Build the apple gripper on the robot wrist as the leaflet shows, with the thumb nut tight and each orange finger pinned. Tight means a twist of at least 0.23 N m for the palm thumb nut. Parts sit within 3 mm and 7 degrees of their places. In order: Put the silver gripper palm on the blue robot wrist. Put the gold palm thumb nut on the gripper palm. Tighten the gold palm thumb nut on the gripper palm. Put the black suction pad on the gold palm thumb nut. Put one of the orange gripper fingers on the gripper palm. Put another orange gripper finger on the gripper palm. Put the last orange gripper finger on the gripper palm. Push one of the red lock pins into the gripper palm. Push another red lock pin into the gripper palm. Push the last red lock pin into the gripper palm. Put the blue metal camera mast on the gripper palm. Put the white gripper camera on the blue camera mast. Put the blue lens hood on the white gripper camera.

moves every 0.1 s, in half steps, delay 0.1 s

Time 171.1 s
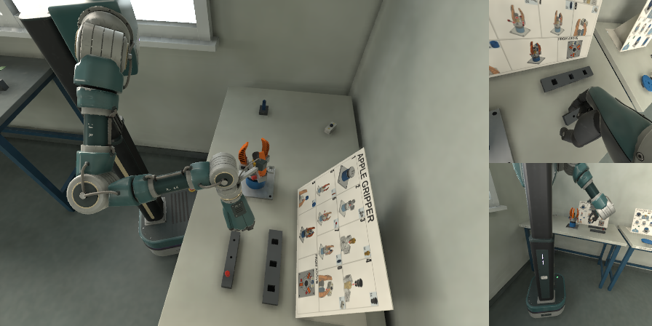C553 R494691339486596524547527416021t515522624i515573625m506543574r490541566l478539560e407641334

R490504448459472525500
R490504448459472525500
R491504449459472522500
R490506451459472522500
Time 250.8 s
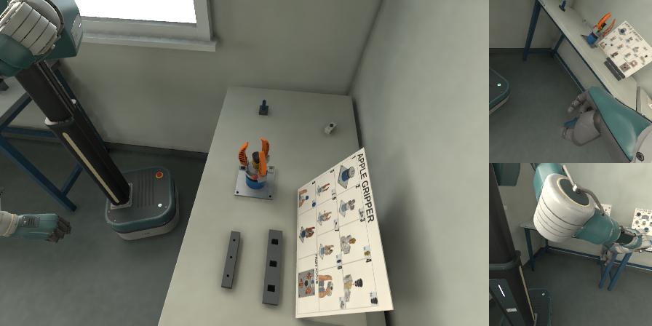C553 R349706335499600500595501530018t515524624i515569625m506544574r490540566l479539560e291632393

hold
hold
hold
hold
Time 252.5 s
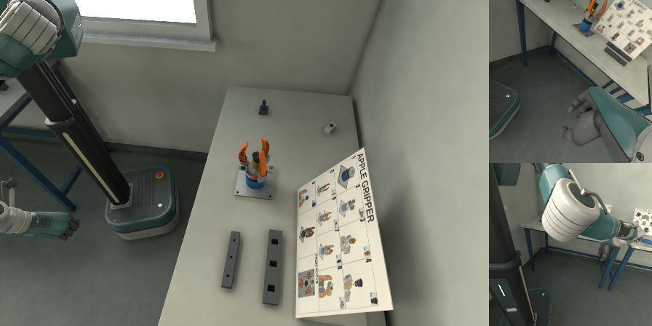C553 R355703340484597518598514513018t515524624i515569625m506544574r490540566l479539560e294633389

R531486514511524521500e514504481
R532486512510526522500e517506481
R535484512510530522500e520506480
R537482509507534522500e520504478
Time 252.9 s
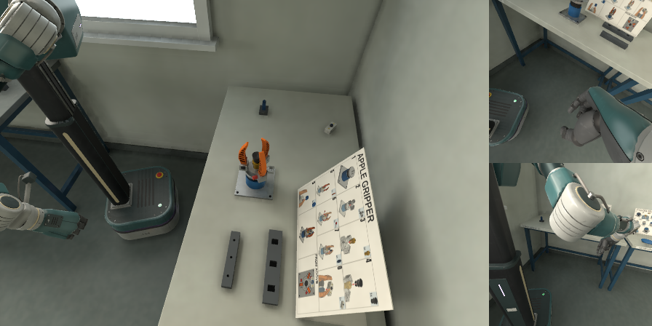C553 R362700343473591532595531494018t515524624i515569625m506544574r490540566l479539560e298634385

R539480508506536524500e520504478
R542480508503538524500e521506479
R543480506498540523500
R544478505497544521500
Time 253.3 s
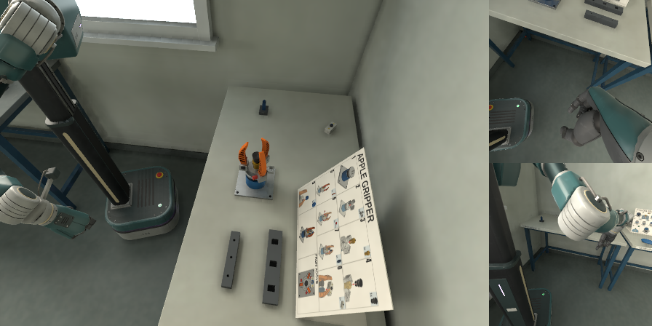C553 R369696344468585541585545473018t515524624i515569625m506544574r490540566l479539560e301635382

R544476502494546519500
R545474500491548516500
R547474499490550515500e523502477
R548472497488552511500e524500476
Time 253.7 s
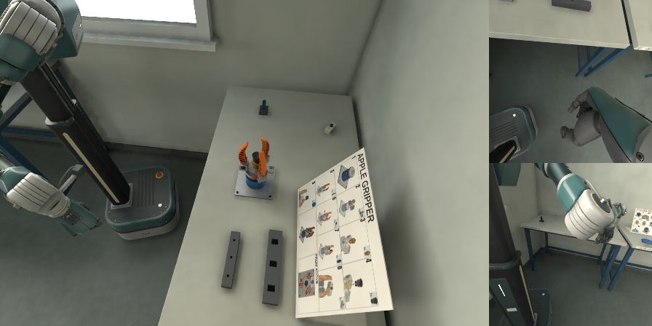C553 R380690344474584548560553440018t515524624i515569625m506544574r490540566l479539560e306636377

R548470494486554506500e523500477
R549468493485554502500e524500479
R548468492482554500500e524500479
R548464489481554497500e526500480
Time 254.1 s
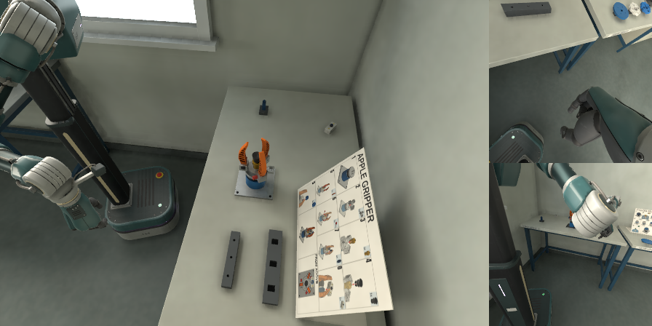C553 R391684342491589545529546416018t515524624i515569625m506544574r490540566l479539560e311636372

R546462490481554491500e524500482
R545460489481552488500e522500482
R542460489481550486500e522500482
R540458488482548481500e523498483
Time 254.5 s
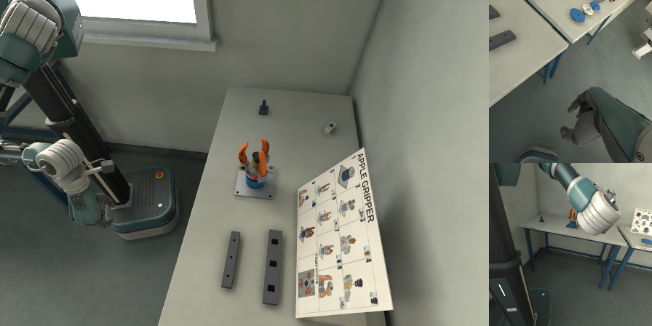C553 R401676338514594531497532405018t515524624i515569625m506544574r490540566l479539560e315636369

R536456489483546480500e520498486
R533454490485544478500e520498486
R532456491484542475500e520498486
R528456493486538477500e518498486
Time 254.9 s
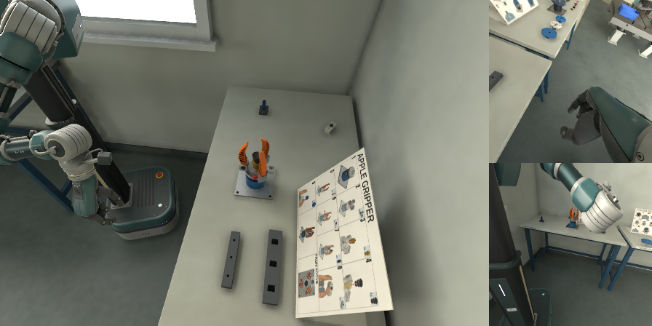C553 R409667335534593514473524407018t515524624i515569625m506544574r490540566l479539560e318635366

R524458494486534477500e516496488
R522460496489532477500e515496489
R518462498490528478500e514498491
R515466498490524478500e511498494
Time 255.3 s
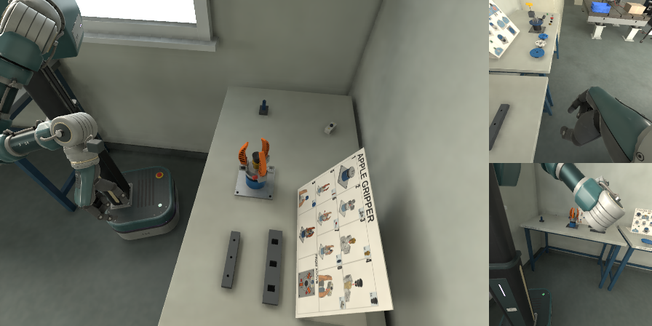C553 R415657332552585492452522415018t515524624i515569625m506544574r490540566l479539560e322635363

R514470499492520479500e510498495
R511474499493518483500e511498494
R508478500495514488500e508500494
R507482501497510489500e505500497
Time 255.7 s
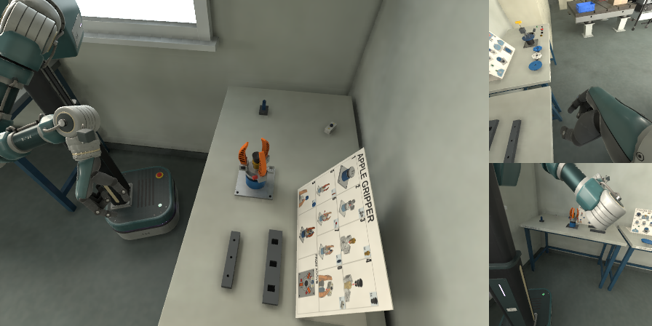C553 R418651331561577480444524421018t515524624i515569625m506544574r490540566l479539560e324634362

R503486503497508492500e503500497
Re501500499
R501498501
R501498501
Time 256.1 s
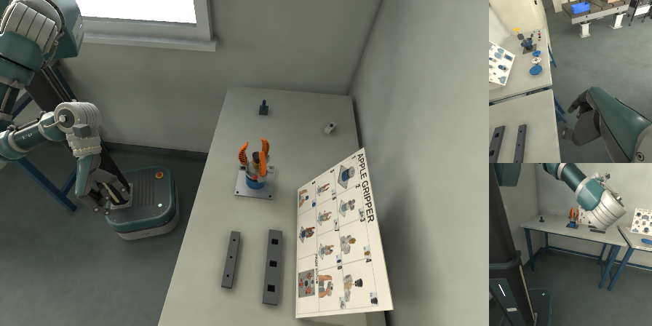C553 R418649331563574477442525423018t515524624i515569625m506544574r490540566l479539560e325634362

hold
hold
Rt504502500i499504500m500500501
Rt529516497i500524500m499502517r500499505l500500501
Rt548535485i501549491m497527544r498509535l500500514
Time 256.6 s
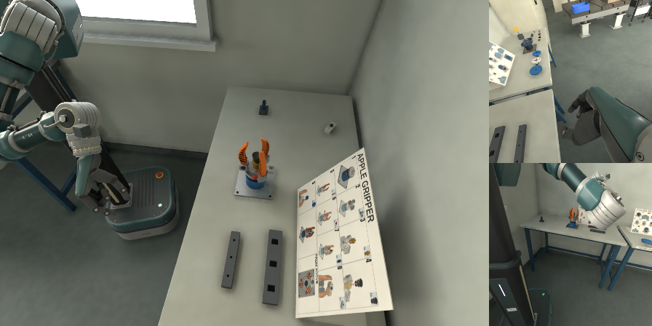C553 R418649331563574477442525423018t524527625i515577626m506543579r490540567l479539560e325634362

Rt546552468i510562476m495579544r493551554l492522540
Rt519559457i509544477m499605507r492596530l482564537
Rt495547463i509522484r495589500l478580509
Rt487528478i504507493l486558487
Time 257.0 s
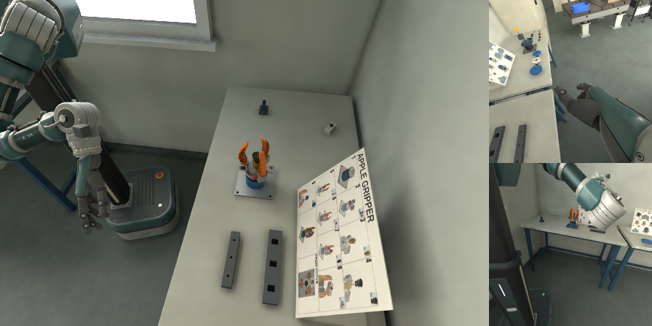C553 R418649331563574477442525423034t567592582i524638603m503644610r482625614l462596603e325634362

Rt496508492i502501499m501506495l496522487
Rt496498505i502493506m500481514r501492505
Rt492489514i503486512m500423519r503446517l503481512
Rt482483518i502475517m501394481r506406490l513437509
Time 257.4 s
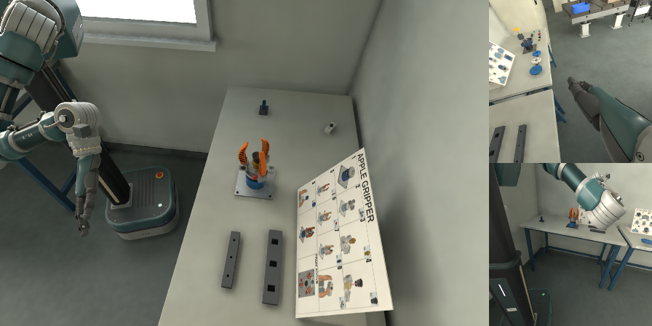C553 R418649331563574477442525423015t557598581i528633607m504622622r484620615l458614593e325634362

Rt477480516i501479513m501417445r506415450l520422475
Rt481487508m501465447r504455443l515444455
Rt490494502i500494503r501492466
Rt497498500m500500493l503499485
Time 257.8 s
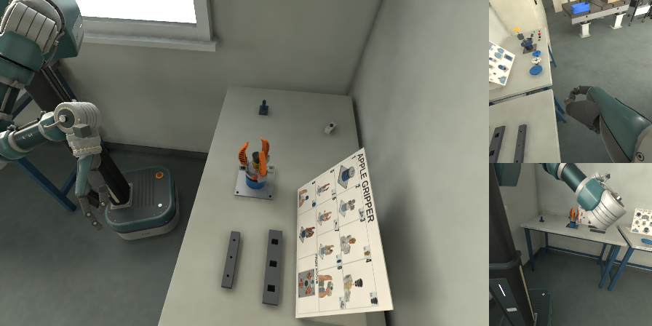C553 R418649331563574477442525423000t533580596i529612621m505539569r490536565l478536561e325634362

Rt500498499i500498501m500501495r500501494l501501495
R500502503r500500498l501500498
R500506503r500500498l500500498
R500512503r500501499l500500498e499512501
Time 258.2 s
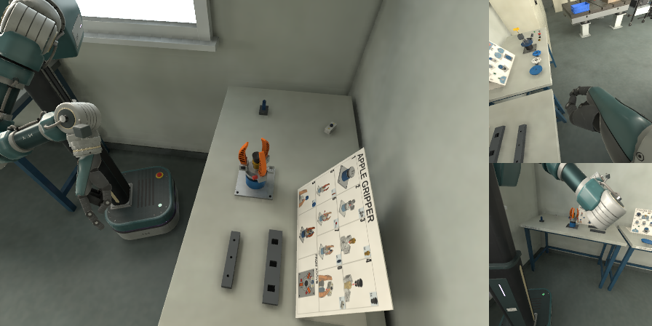C553 R418650331563574477442525422000t533578595i529610621m505540564r490537560l479537557e325634362

R500518503e500522500
R500526503r500501499e499528499
R500530503l500501499e499532499
R500536503e500538500
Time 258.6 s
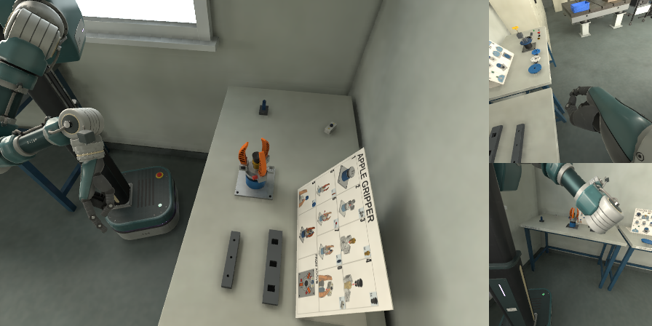C553 R418655331563574477442525422000t533578595i529610621m505540564r490538559l478537555e325640362

R500542503e499542501
R500548503e497542503
R499546501e497540503
R499538501e499540501
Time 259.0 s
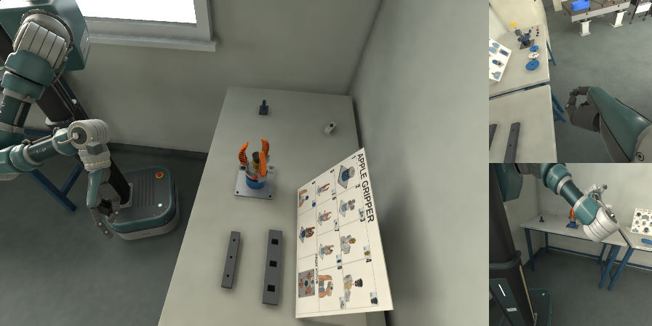C553 R418665331563574477442525423000t533578595i529610621m505540564r490538559l478538554e324649363

R501538501e500540500
R501536501e501538499
R500536503e500538500
R500534503e500538500
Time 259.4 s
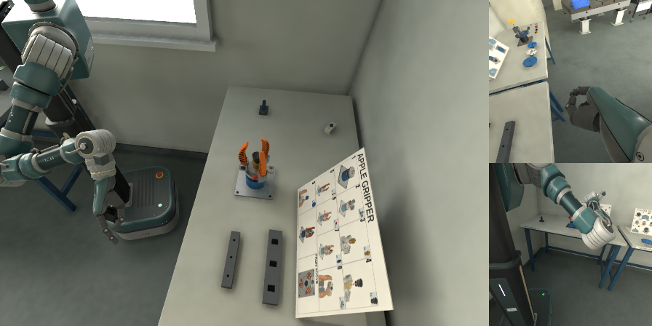C553 R418673331563574477442525423000t533578595i529610621m505540564r490538559l478538554e324657363

R500538503e500538500
R500538503e499538499
R500538503e499538499
R500536503e500538500
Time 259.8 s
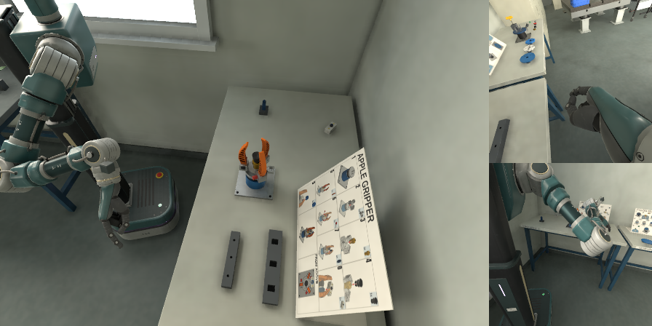C553 R418682331563574477442525422000t533578595i529610621m505540564r490538559l478538554e324666362

R500536503e500538500
R500536503e500540500
R501536501e500540500
R501538501e500538500
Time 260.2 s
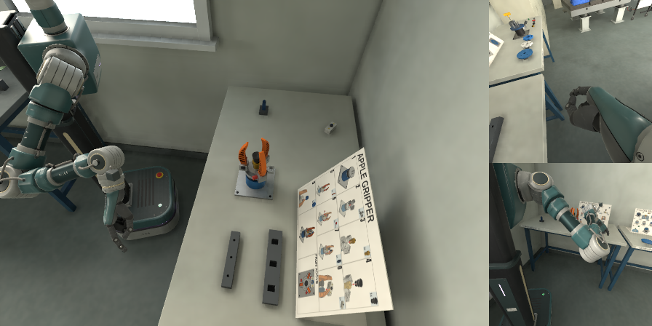C553 R418690331563574477442525423000t533578595i529610621m505540564r490538559l478538554e325674363

R500538503e497538500
R499536501e499538499
R499538501e499540499
R500540503e500542500
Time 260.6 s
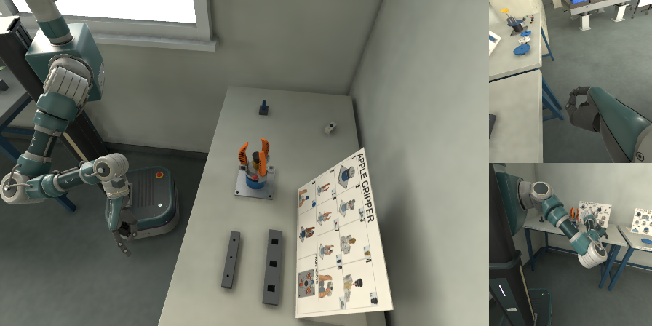C553 R418699331563574477442525423000t533578595i529610621m505540564r490538559l478538554e324682362

R500540503e500542500
R501538501e500542500
R501538501e500540500
R500538503e500538500
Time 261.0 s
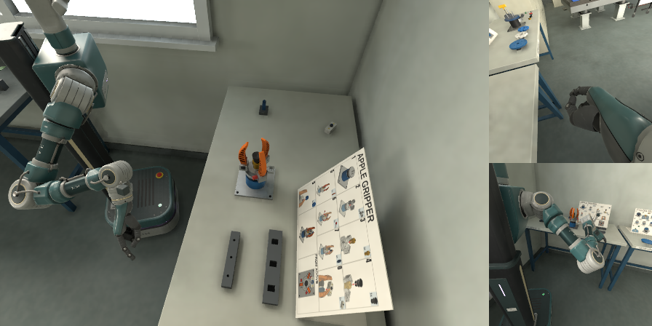C553 R418706331563574477442525423000t533578595i529610621m505540564r490538559l478538554e324689363

R500538503e499538499
R499538501e499540499
R500540500e500542500
R501542501e499542501
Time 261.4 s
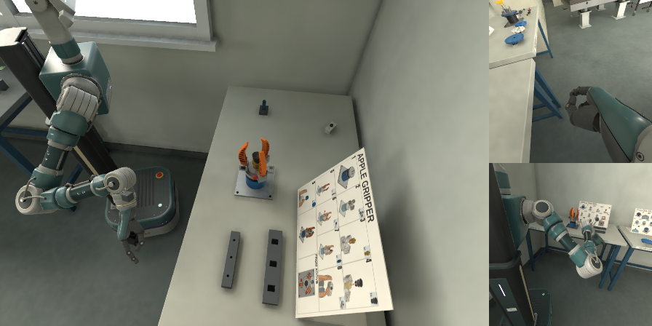C553 R418716331563574477442525423000t533578595i529610621m505540564r490538559l478538554e324700362

R500540503e499540501
R500536503e500538500
R500534503e500538500
R501536501e500538500
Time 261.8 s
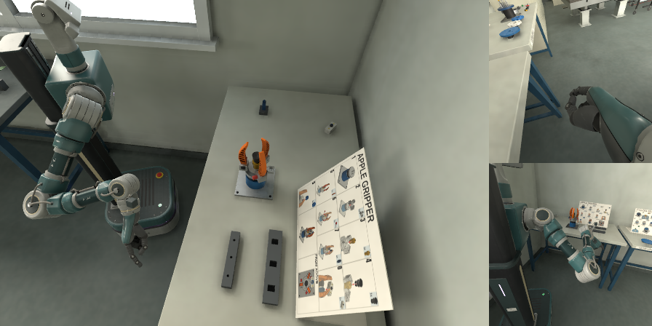C553 R418724331563574477442525423000t533578595i529610621m505540564r490538559l478538554e325708363

R499538501e497538500
R499536501e499538499
R500538503e500540500
R501538501e500540500
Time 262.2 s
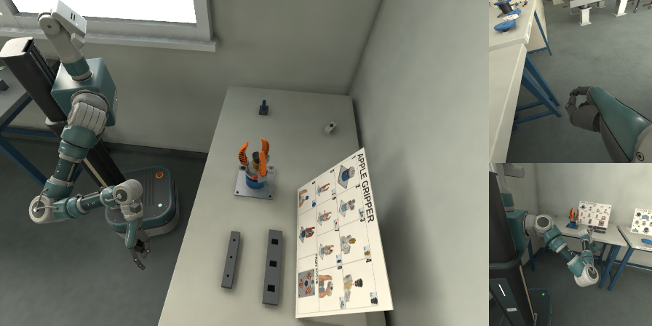C553 R418732331563574477442525423000t533578595i529610621m505540564r490538559l478538554e324714363

R501538501e500540500
R501538501e500538500
R500536503e499538499
R499536501e499540499
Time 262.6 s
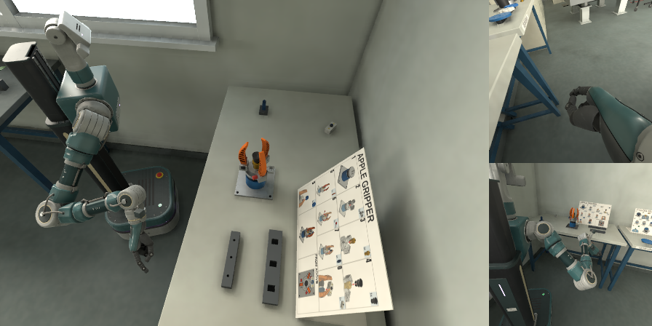C553 R418741331563574477442525423000t533578595i529610621m505540564r490538559l478538554e325725362

R499534501e500540497
R501530501e503538497
R501522501e501530499
R499516501e500520500
